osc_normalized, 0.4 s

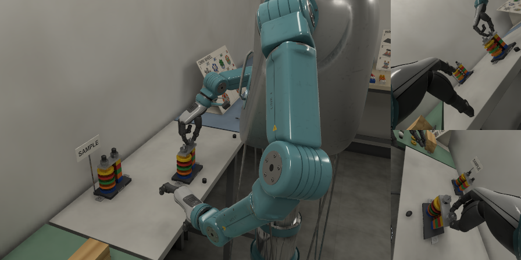R 347 -73 131, 0 0 -100, 75 66 0, 9, tips 6 29 124, 23 61 126, 7 45 69. L 274 250 82, 55 -33 -77, -66 40 -64, 96, tips 15 12 123, 21 -106 124, 4 -106 125. Base. Camera -36 970 710, 30 -85 -44, -94 -33 0

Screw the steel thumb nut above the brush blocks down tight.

[0.000, 0.000, 0.000, 0.000, 0.000, 0.000, 1.00, 0.004, -0.059, 0.013, -0.028, 0.063, 0.017, 0.000, 0.000, 0.000, 0.000, 0.000, 0.000, 0.000, 0.000, 0.000, -1.00, 0.000, 0.000, 0.000, 0.000, 0.000, 0.000, 0.000, 0.000, 0.000, 0.000, 0.000, 0.000]
